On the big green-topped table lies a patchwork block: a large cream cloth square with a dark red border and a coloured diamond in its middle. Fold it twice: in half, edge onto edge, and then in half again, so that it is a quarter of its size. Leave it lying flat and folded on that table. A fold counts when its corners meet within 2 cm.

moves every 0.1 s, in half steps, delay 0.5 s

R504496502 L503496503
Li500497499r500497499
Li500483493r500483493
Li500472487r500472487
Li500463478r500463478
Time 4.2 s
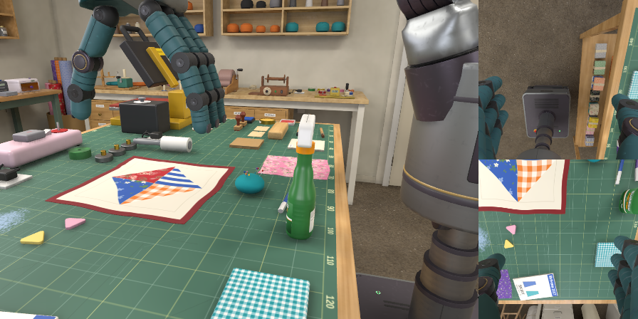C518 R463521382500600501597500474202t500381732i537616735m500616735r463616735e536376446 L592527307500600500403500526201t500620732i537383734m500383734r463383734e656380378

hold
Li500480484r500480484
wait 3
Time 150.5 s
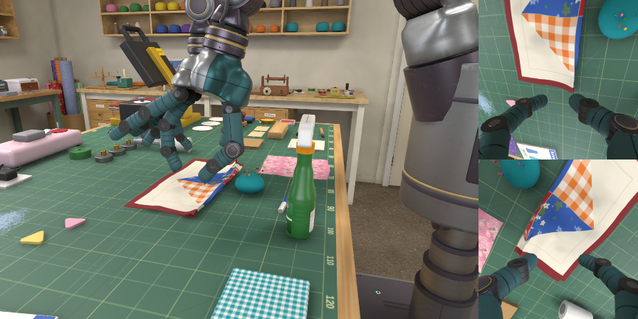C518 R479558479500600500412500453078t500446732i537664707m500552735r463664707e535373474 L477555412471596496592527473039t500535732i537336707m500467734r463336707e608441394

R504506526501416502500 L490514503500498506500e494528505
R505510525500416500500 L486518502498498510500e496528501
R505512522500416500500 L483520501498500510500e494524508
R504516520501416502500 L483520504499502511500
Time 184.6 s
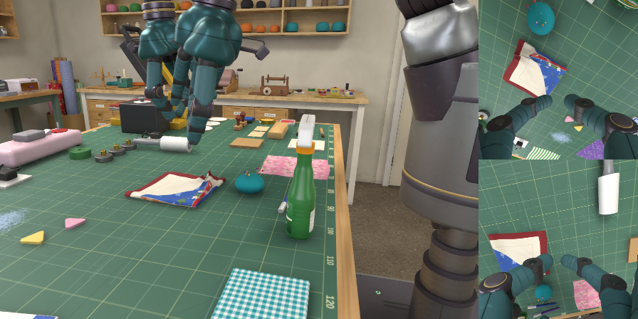C518 R458538480510599504544492590019t500474731i537656714m500522734r463659711e532380446 L478537417479598506527512404023t500527731i537336707m500476734r463342712e607439396

R531500505497504497500i500504496 L499502496507466502500i500498498r500491492
R531502505497504497500r500506494 L497504500507464502500
R531502502500504497500 L498504501506464500500r500494494
R531504500500504497500i500504497 L500506500506466500500i500497497r500494494e492518512
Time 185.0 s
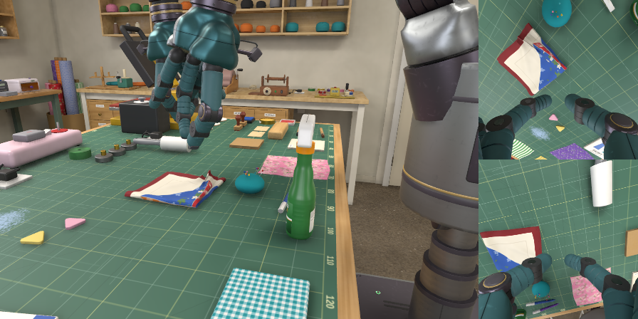C518 R464539482512599503546492588023t500473731i537658712m500524734r463658712e533379447 L476538415477597505552517417023t500527732i537337708m500475734r463344714e607438397

R531506497499506496500r500507494 L499504498507466502500
R533506495497506497500r500507494 L500506500507464502500r500496496
R533506493497504497500i500506494 L500508503506464500500
R533508490499504498500i500506494r500503497 L501508504506466500500
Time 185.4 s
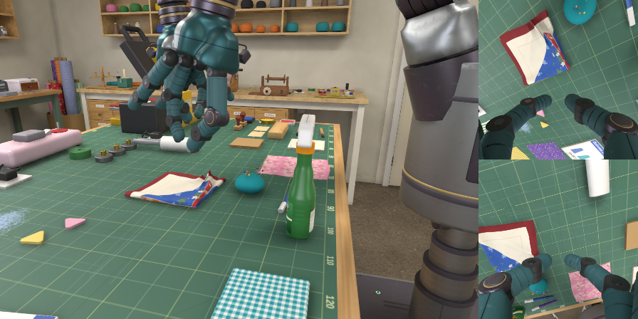C518 R470540483514599501549492587023t500473731i537656714m500525734r463657713e535377448 L475540414476597504574521436024t500527732i537338709m500475734r463340711e607438398

R532510488500504497500i500506494 L500508503507466502500i500496496r500496496
R532510486500504497500i500504496 L500510503507466502500r500496496
R534512484497506497500 L500512503507466499500r500496496
R533514483497506497500i500504496 L501512507507464499500r500496496
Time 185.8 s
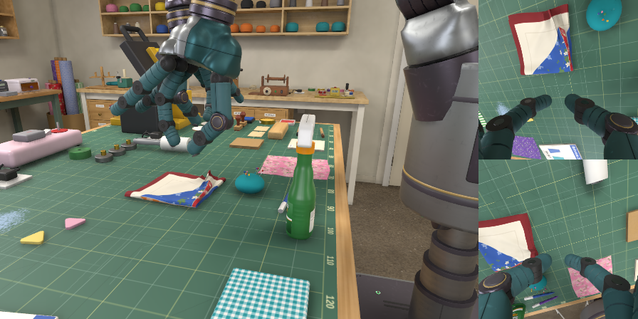C518 R477542482516599500553492585023t500473731i537658712m500525734r463662709e536376449 L474542413475597502589524460024t500527732i537339709m500475734r463341711e606439399

R533514480497506497500i500508493 L501512507506464500500r500492492
R532516476i500509492 L501516507504466502500r500491492
R532520476499504498500 L501518507507466502500
R528524474499504498500i500506494 L502522506507464502500e486532517
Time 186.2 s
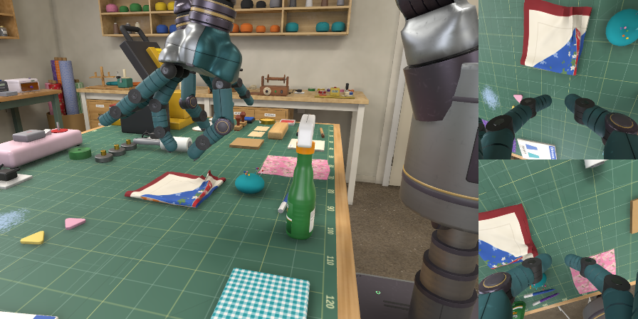C518 R483545479517598499555491583023t500473731i537657713m500525734r463664707e537375448 L473545413474597500596525487024t500527732i537339709m500475734r463344714e605439402

R525528474499504498500i500506495 L502526509506464500500r500494494
R523534472499504498500 L503534510503464500500r500494494
R519540470499504498500 L503540513503466500500
R515548469i500503497 L503546513503466503500r500494494
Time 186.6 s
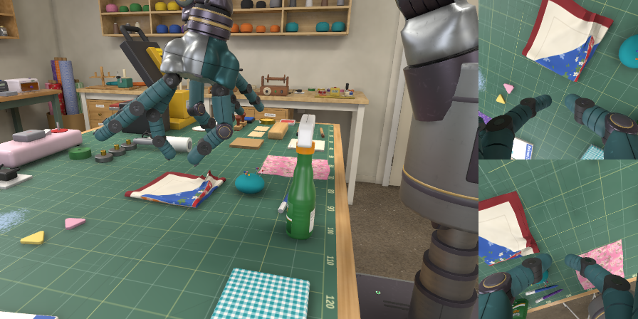C518 R490550473519598496558492581023t500473731i537659711m500525734r463664707e537376446 L472549414475597498596525516024t500527732i537339710m500475734r463343713e603441405

R510552468i500501499 L506552513501466502500
R505540475i500501499 L505542512501476502500
R503524485498502501500 L505524509498486501500
R502508493 L507508505r500494494
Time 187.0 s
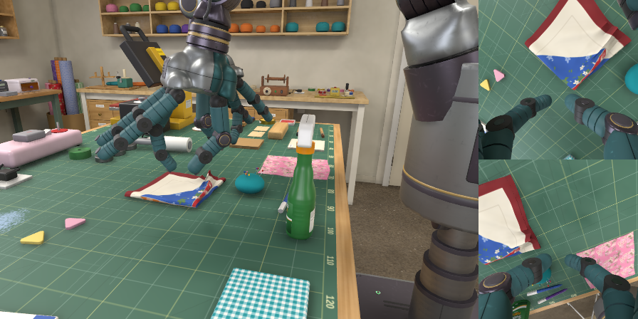C518 R495557467520598495561491579023t500473731i537663708m500525734r463664707e534380442 L472557416477597495587523544024t500527732i537339710m500475734r463341711e601446410

hold
L504494502
Lr500493494
hold
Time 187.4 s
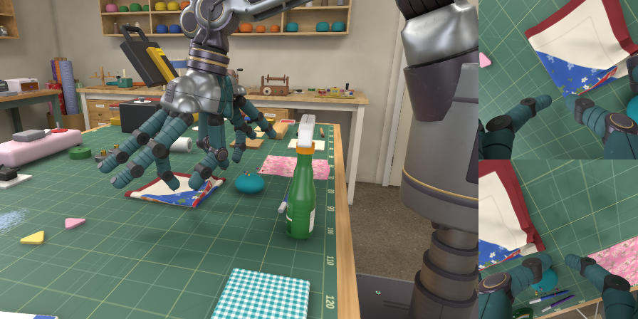C518 R496568461521598495561491578023t500473731i537662708m500525734r463664707e530387438 L472567418478597491575522562024t500527732i537339710m500475734r463342712e599451415

hold
R503496503 L504496505
R501496504 L504496505r500500499
hold
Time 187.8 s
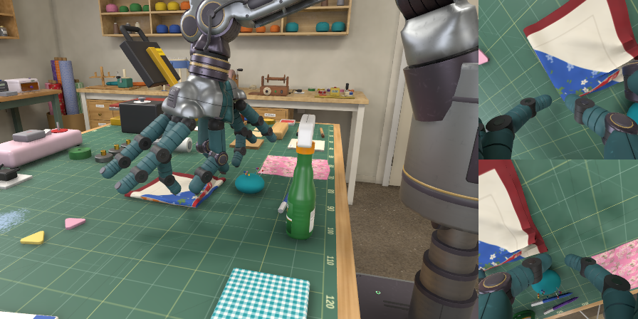C518 R496569460520598495562492578023t500473731i537662708m500525734r463664707e529387439 L473568418478597490574523563024t500527732i537339710m500475734r463342712e599451415

hold
hold
R502510499 L503506503
R502522496 L498514504
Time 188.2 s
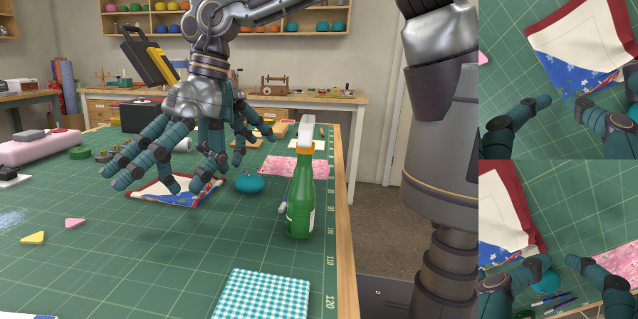C518 R496569460520598494562492578023t500473731i537662708m500525734r463664707e529387439 L473568418478597490574523563024t500527732i537339710m500475734r463336707e599451415

R500526497 L498518504
R500518500 L501514502
R503512500 L506510500
R504508502 L507506502
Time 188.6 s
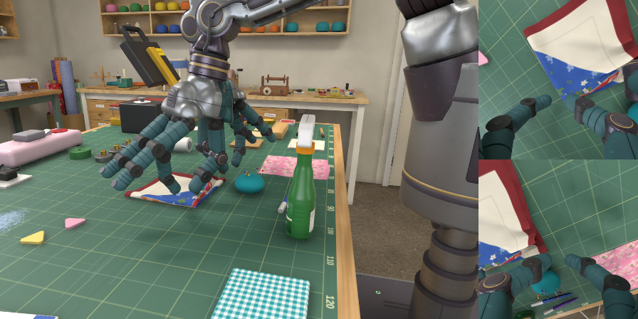C518 R496569460520598494562492578023t500473731i537662708m500525734r463664707e529388439 L472568418478597490574523563024t500527732i537339710m500475734r463336706e599452415

hold
Rt500498501 L504498502
hold
Rt500498502
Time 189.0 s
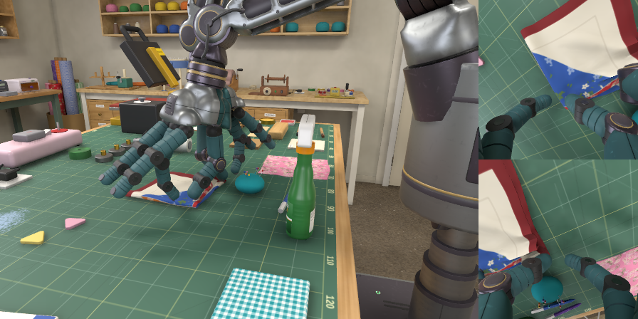C518 R495575460521598494562491578023t500473731i537662708m500525734r463664707e526392438 L471573419478597491574523563024t500527732i537339710m500475734r463336706e598455417

hold
Rt500497502 L502498499
L500498494
L500498494
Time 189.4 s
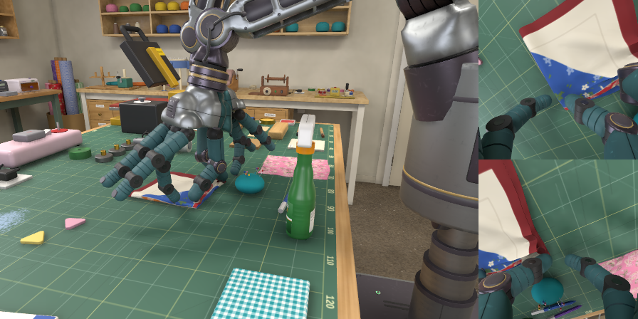C518 R495575460520598494562493578022t500474731i537662708m500525734r463664707e526392439 L472574419478597490574523563023t500527732i537339710m500475734r463336706e598456417

Rt500496502 L501498492t500501501
L501498492
L501498492
Rt500496502 L502498496
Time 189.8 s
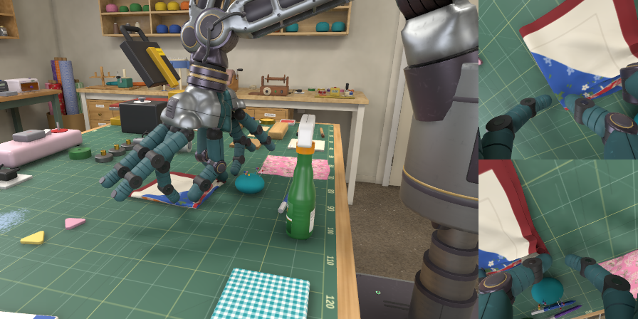C518 R495575460519598494562493578022t500474731i537662708m500525734r463664707e526391439 L472574418478597491574523563023t500527732i537339710m500475734r463336706e598457418

hold
hold
R504496502t500495502 L503492497
R504486502 L503482497
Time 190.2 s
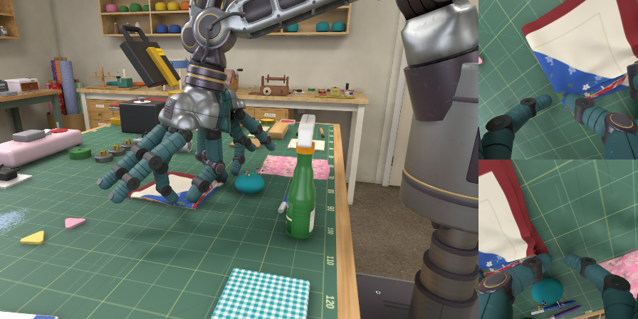C518 R495575460519598493562493578023t500473732i537662708m500525734r463664707e526391439 L471573417478597491574522563024t500528732i537339710m500475734r463336706e598458418

R502474499502498499500 L503468495
R499466498500496500500t500500499 L505458496t500499499
R494466500501496502500t500503499 L505452493
R492472497500494503500t500504498i500502498 L505448490
R485480495498490501500t500503499 L506444482
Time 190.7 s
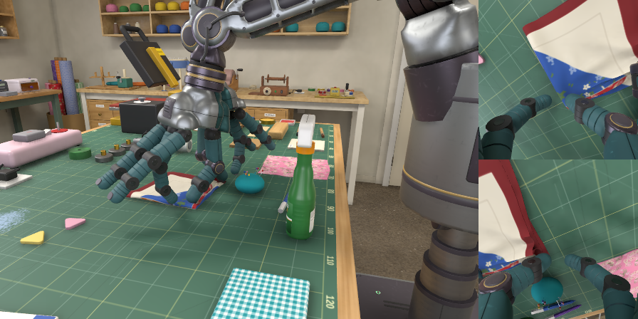C518 R495574460520598494562492578026t500470733i537662708m500525734r463664707e527391439 L471573416478597491574523563024t500528732i537339710m500475734r463336706e598457418

R479486494498488501500i500503497 L509440474
R472492489497486503500 L513438463e509484479
R467496486497484505500 L522436455e511482467
R461496486497482505500 L528436444
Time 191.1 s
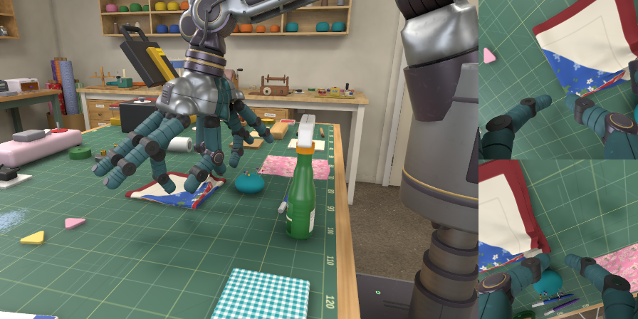C518 R494568459519598495559493580025t500471733i537662708m500525734r463664707e530386439 L471563414478597490574523563023t500527732i537339710m500475734r463336706e599450416

R457498484495480504500 L529434441
R454500484495480504500 L533434437
R454502486497480505500 L533436437500500500500
R466500487497484505500 L528450450
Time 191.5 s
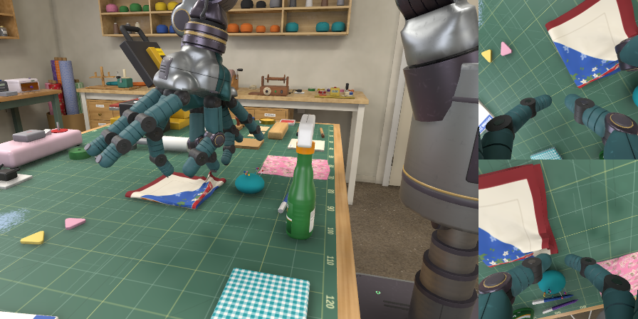C518 R487567457518598495550495586024t500473732i537662709m500525734r463664707e530387438 L473551406477597490574524563023t500527732i537339710m500475734r463336706e602442408

R479498491497490505500 L520466467
R490498498498496504500 L511482488
hold
R503496503498500501500
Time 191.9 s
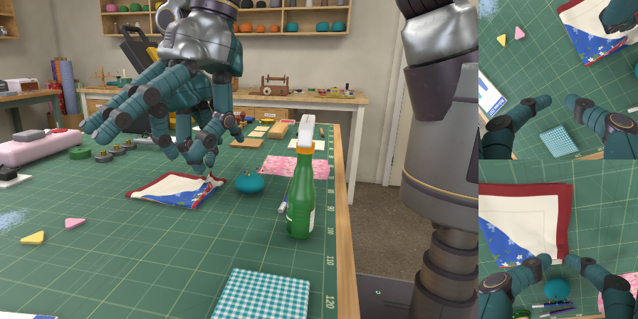C518 R477567453517599496536498593024t500473732i537662709m500525734r463664707e527391437 L479538392476597490574525562023t500527732i537339710m500475734r463336706e610430396

R504496502 L503498500
hold
L506496500
hold
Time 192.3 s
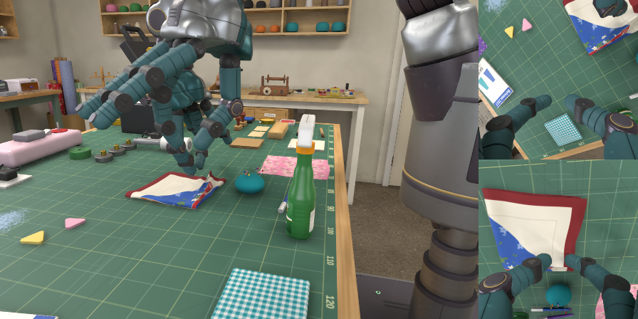C518 R473568452515599496531499595024t500473732i537662709m500525734r463664707e526392437 L481534388476597491574524563023t500527732i537339710m500475734r463336706e612427393

R506502498
R512512492
R519516489
R522514486
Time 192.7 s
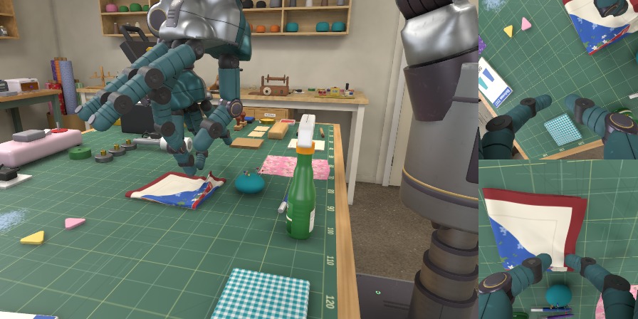C518 R474568452515599495531500595023t500473732i537662709m500525734r463664707e526392438 L481534388477597490574524563023t500527732i537339710m500475734r463336706e611428393

R526510488
R529506491
R525504492
R522500492
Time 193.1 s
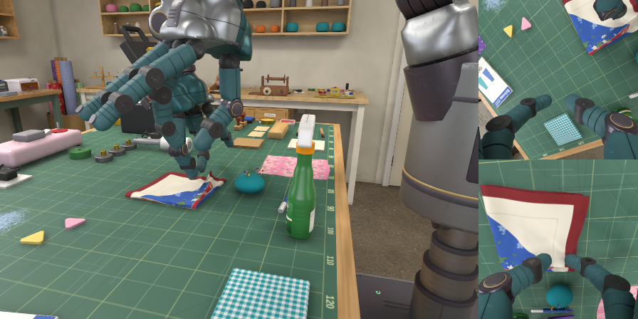C518 R476571450515599495531500595023t500473732i537662709m500525734r463664707e526393437 L481534388477597490574524563023t500527732i537339710m500475734r463336706e611428393

R516500494 L503496503
R510502499
R506504500
R504504502
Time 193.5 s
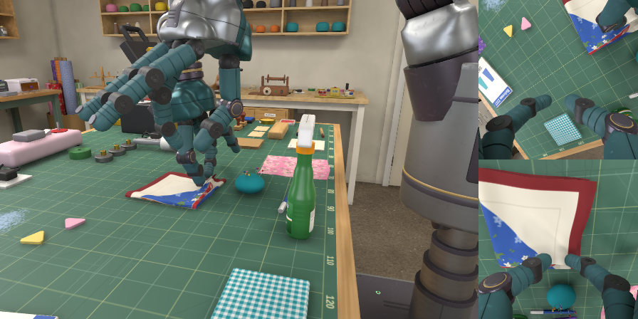C518 R481573448515599495531500595023t500473732i537662709m500525734r463664707e526392436 L481534388477597490574524563023t500527732i537339710m500475734r463336706e611428393

hold
hold
Rm500500501
R501498502
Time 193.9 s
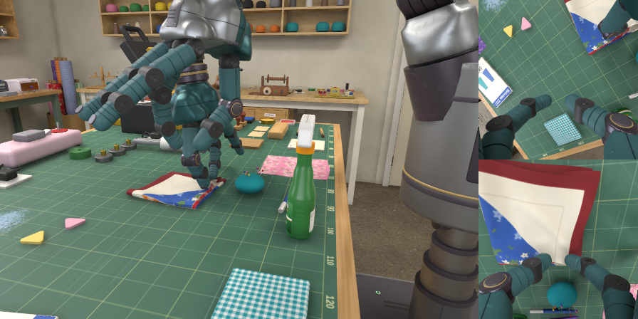C518 R483574447515599495531500595023t500473732i537662709m500525734r463664707e526392436 L481534388477597490574524563023t500527732i537339710m500475734r463336706e611428393

hold
R503492500t500501500
R503486500 L504496502
R500474503
R494462505
R489458509
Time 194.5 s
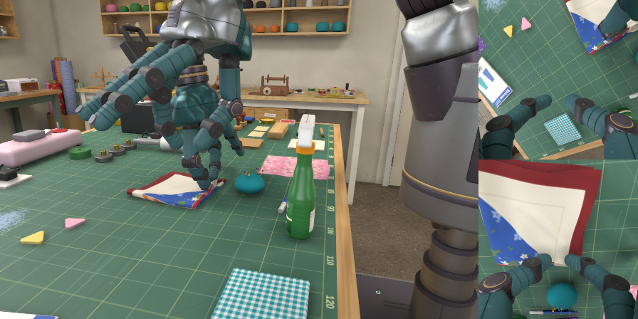C518 R483575447515599495531500595023t500473732i537662709m500524735r463664707e526393436 L481534388477597490574524563023t500527732i537339710m500475734r463336706e611428393

R485458510
R487468506
R493484504
hold
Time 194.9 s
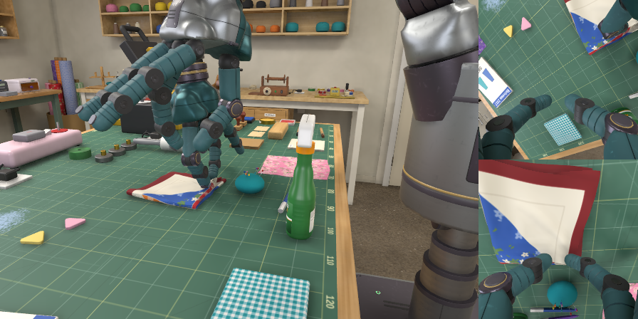C518 R482571447515599495531500595023t500474732i537662709m500525735r463664707e528389436 L481534388477597490574524563023t500527732i537339710m500475734r463336706e611428393

hold
hold
R489484509t500501500i500502498m500497499 L504494505500506500500t500497500i500497497m500503500
R472470516t500506498i500499500m500489496r500495504 L502496509499516498500t500495499i500498498m500507498r500502502
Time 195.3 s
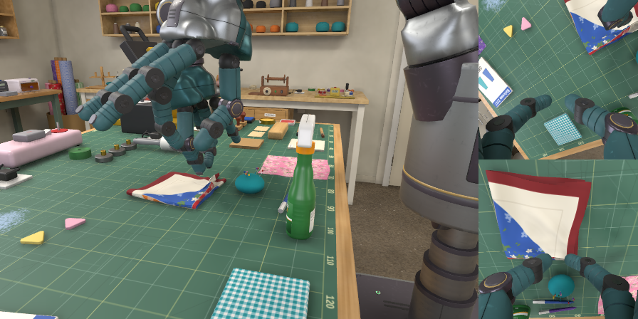C518 R479564448515599495531500595023t500474732i537662709m500525735r463664707e530387437 L481534388477597490574524563023t500527732i537339710m500475734r463336706e611428393

R454460523500498500500t500502500i500503497m500496499r500499500 L500496513497526497500t500499500i500497497m500501500r500499500
R444458527500496500500t500507498i500501499m500490497r500495504 L500496516496532495500t500498499m500503499r500500501
R444462527t500499501i500507494m500504502r500504497 L500496516495534497500t500491497i500500499m500513496r500506506
R450468524500498500500t500499501r500503498 L502496514495534497500t500499500i500495496m500501500r500501501
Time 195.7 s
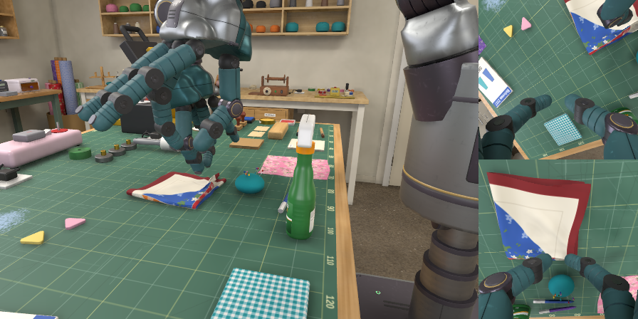C518 R479564448515599495531500595023t500474732i537662709m500525735r463664707e530387437 L481534388477597490574524562023t500527732i537339710m500475734r463336706e611428393

R456476522500496500500i500506494 L503496513496534498500t500493498i500498498m500509497r500503502
R459480519i500503497 L503496513496534498500t500504502i500493494m500492503r500497497
R460484518498498501500 L503496513494534500500i500494494m500494503r500495496e488524505
R462488517500498503500i500505495 L502496514493534498500i500494494r500496496e488528508
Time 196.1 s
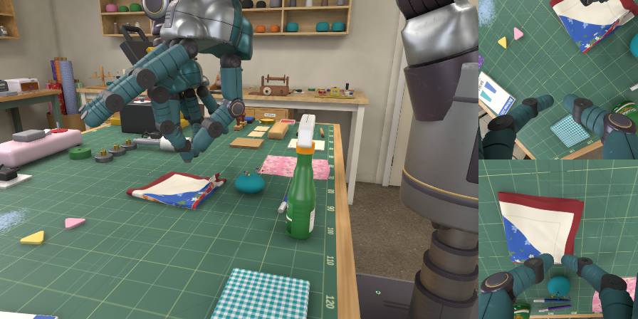C518 R468557453515599495530500596009t500478731i537658712m500516732r463660709e529387439 L480534390478597493586523545016t500524731i537341711m500479733r463335706e611430394

R467490517500498503500 L503498513495534497500i500494494r500495496e488524513
R472490513498496501500 L502498514496534498500i500496496e488520513
R476494512 L503498516496534498500i500496496e488522513
R479494513500498503500 L504498517495534497500e487522516
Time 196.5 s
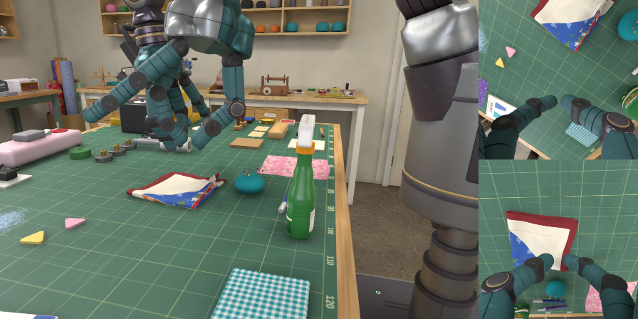C518 R458552458516599496528500596016t500477732i537661710m500521734r463664707e525391441 L480534393477597495596523518008t500520730i537342712m500484732r463342712e611431393

R481494511500498503500 L507498518493534498500i500496497e486518515
R483494511500498503500 L508500519493534498500i500496497
R488496510500498500500 L507502520495534497500i500496496
R488496508500496500500 L504500520495532497500i500494494
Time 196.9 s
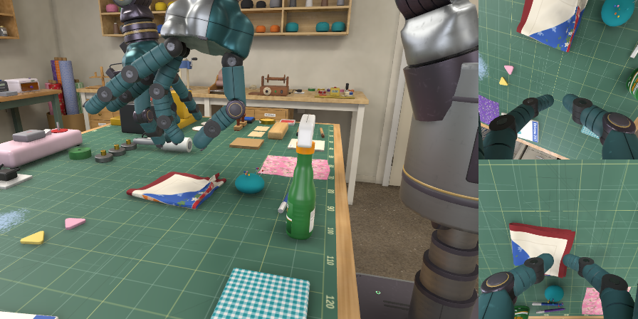C518 R451551461516599496525500597016t500477732i537661710m500521734r463664707e522395443 L480534396478597498597522491016t500523732i537342712m500479735r463336707e610433393

R490498506 L507502520495532497500i500494495
R494498505500498503500 L510504521493534498500
R497498505500498503500 L510502521493534498500
R500498506 L510502523495534497500
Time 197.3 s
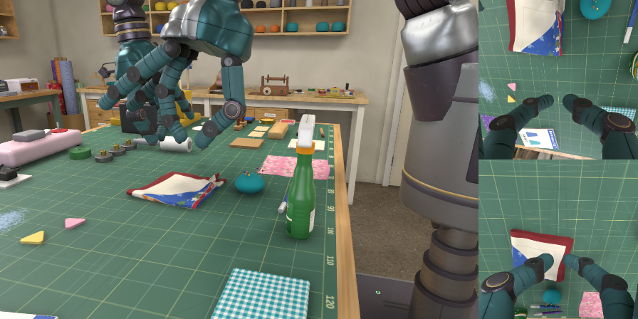C518 R446551463516599496524500597016t500477732i537661710m500521734r463664707e520398444 L480535400479598499591519464016t500523732i537342712m500479735r463336706e610434393

R498500504500498500500 L508504525495534497500
R500502503500496500500 L508506528495534497500
R503502500 L509506532493534498500
R506502500498498501500 L511508535493534498500e484520519
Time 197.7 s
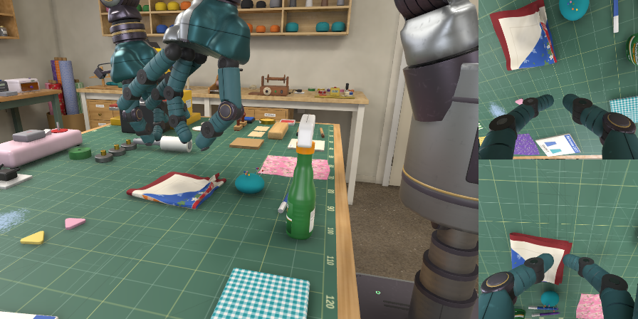C518 R443551464516599496522500598016t500477732i537661710m500521734r463664707e519399444 L481536404481598500578515440016t500523732i537336706m500479735r463336706e609435395

R506502500 L511508538495534497500e489524518
R507504502501498502500 L513512539496534498500
R507506499 L511514543494534500500
R511506498 L512516545494534500500
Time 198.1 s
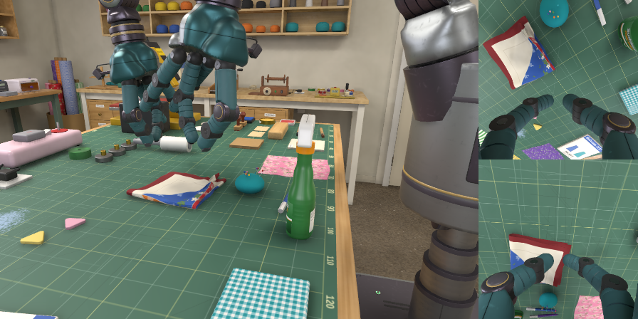C518 R443552465516599497520500598016t500477732i537661710m500521734r463664707e518400444 L482538409483599500559510420016t500523732i537336706m500479735r463336706e608436396

R513506497 L513516552497534500500
R515506495 L516518555497534500500
R519510494 L517524557497534500500
R522516495 L517530559497534500500
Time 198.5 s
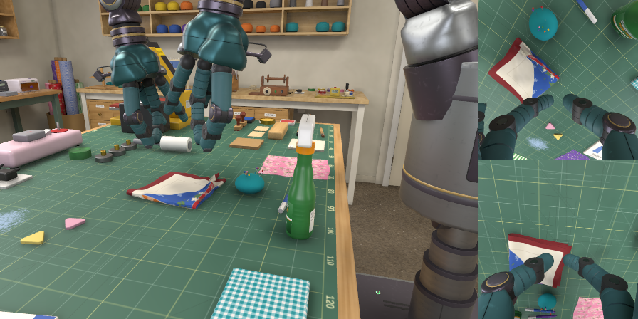C518 R444554465516599497518500598016t500477732i537661710m500521734r463664707e518400444 L484541417485599500536506407016t500523732i537336707m500479735r463336706e607437398

R523524493 L515542561497534500500e487538519
R528528492 L515552561498534501500e486542517
R529532491 L514558554500530500500e487544519
R526530491 L513554546500524500500
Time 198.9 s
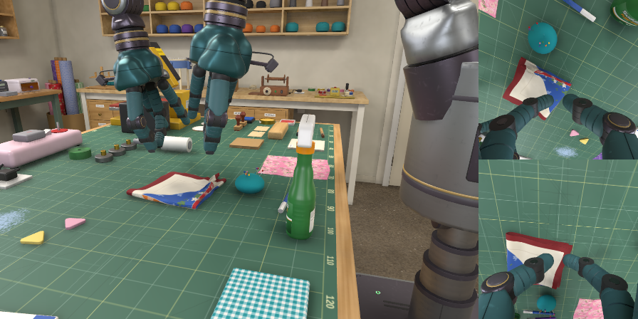C518 R446556463515599497518500598016t500477732i537661710m500521734r463664707e518400443 L487546428486599501509502400016t500523732i537336707m500479735r463336706e606438399

R522524492 L512544532501516502500
R515514495 L507528518501510502500
R509504498 L507508505
L504498502
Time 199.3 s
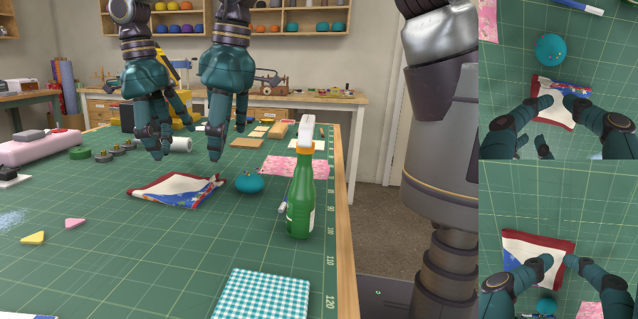C518 R451563462515599497518500598016t500477732i537661710m500521734r463664707e519401441 L490557441486599502483500401016t500523732i537336707m500479735r463336706e604444402

hold
hold
R503496503
hold
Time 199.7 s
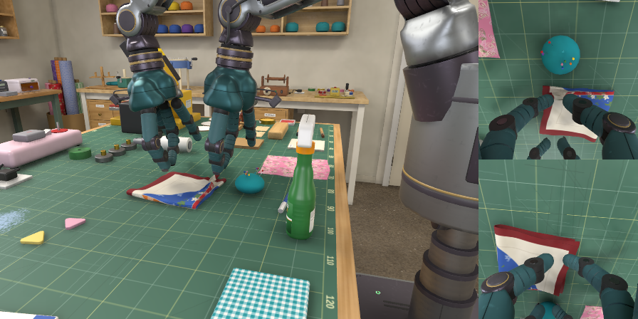C518 R454568460515599497518500598016t500477732i537661710m500521734r463664707e518402440 L491566447487599503471500404016t500523732i537336707m500479735r463336706e603448404

L503496500
hold
hold
L503496500
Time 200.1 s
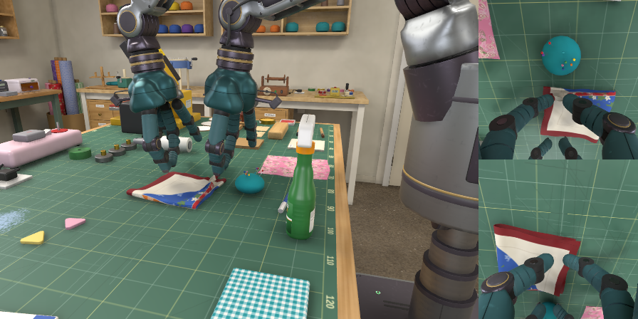C518 R455568460515599497518500598016t500477732i537661710m500521734r463664707e518403440 L491566447487599504472500404016t500523732i537336707m500479735r463336706e603448404

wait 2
L503510500
L500524497
L500530497
L497526500
L490516503
L484506509
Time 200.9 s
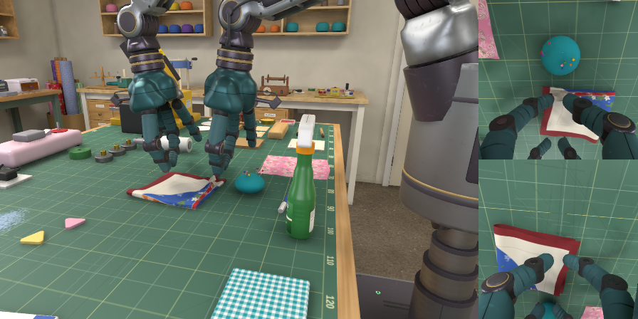C518 R455568460515599497518500598016t500477732i537661710m500521734r463664707e518402440 L491566446487599504472500404016t500523732i537336707m500479735r463336706e603448404

L479500513
L478500514
L481502511
L487504509
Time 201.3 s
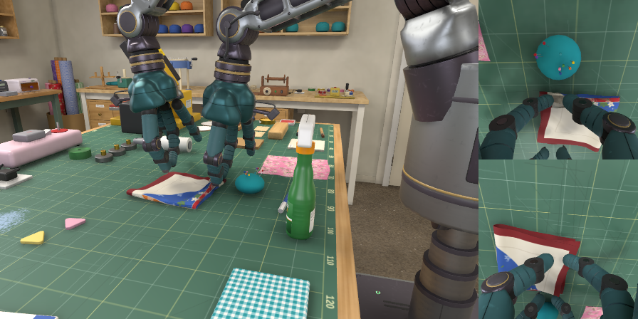C518 R455568460515599497518500598016t500477732i537661710m500521734r463664707e518402440 L489573446487599504472500404016t500523732i537336707m500479735r463336706e601453406

L491504505
L498502504
hold
L503498500
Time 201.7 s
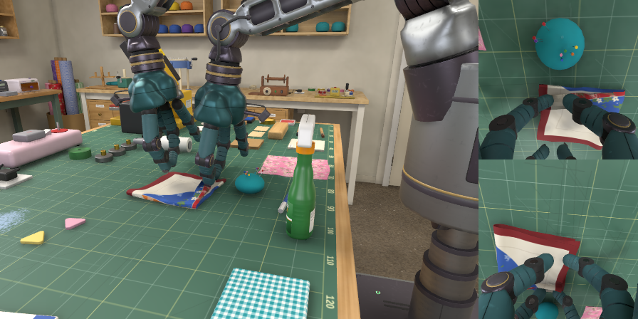C518 R454568460515599497518500598016t500477732i537661710m500521734r463664707e518402440 L484574448488599504472501404016t500523732i537336707m500479735r463336706e599457414

hold
Lt500501500
R503498500 L504498502
R507508496 Lm500499500
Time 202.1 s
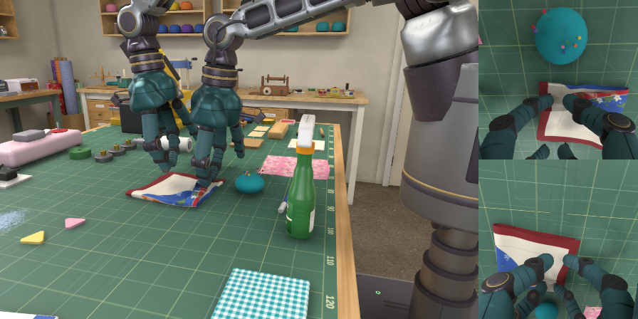C518 R455568460515599497518500598016t500477732i537661710m500521734r463664707e518402440 L483575449487599504472500404016t500523732i537336707m500479735r463336706e598458416

R510520494 Lt500501501
R510524497 Lt500501501
R507518499
R503512500
R501508502
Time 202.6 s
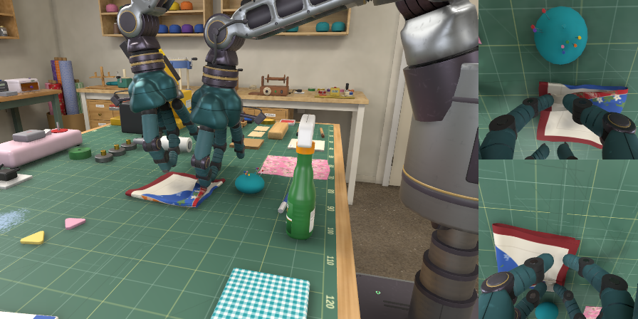C518 R455569460515599497518500598016t500477732i537661710m500521734r463664707e518403440 L483575449487599504472500404016t500524732i537336707m500479734r463336706e598458416

R503504503 L506500500
L510500499500502500500
L516498497500504500500m500499501
R503498500t500499500 L519498494500504500500e502510487
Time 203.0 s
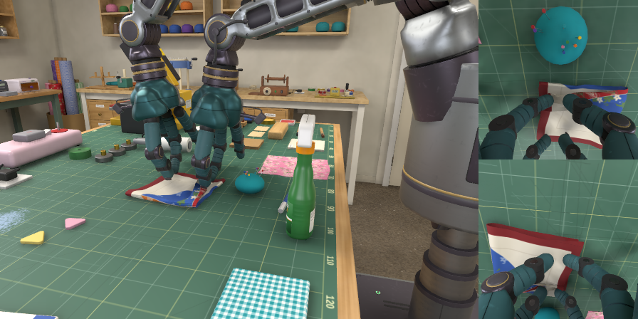C518 R456574459516599497518500598016t500477732i537661710m500521734r463664707e517406439 L483575449487599504472500404016t500524732i537336707m500479734r463336706e598458416

L519498494500504500500t500502501
L519498494502504499500t500502500
L519498494502504499500
L522498495502504499500
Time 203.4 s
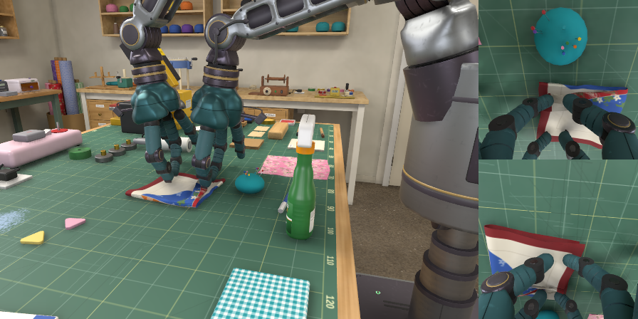C518 R456575459515599497518500598016t500477732i537661710m500521734r463664707e516407440 L483575448487599504471500404016t500524732i537336707m500479734r463336706e599457414

L522498495m500501499
L519498494499504498500
hold
L506496500502500499500t500500501
